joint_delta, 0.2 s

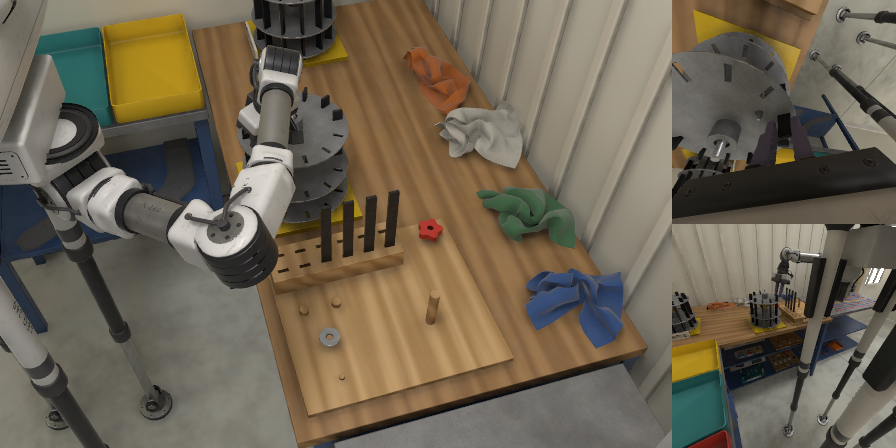R joints 43 101 -79 128 -60 79 131, 533 193 1053, -22 24 -95, -73 -68 -1, 19. Torso joints 686. Base. Camera 615 -806 1987, 4 64 -77, 100 -7 0

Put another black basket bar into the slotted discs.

R500494495501492501501490 B500500500
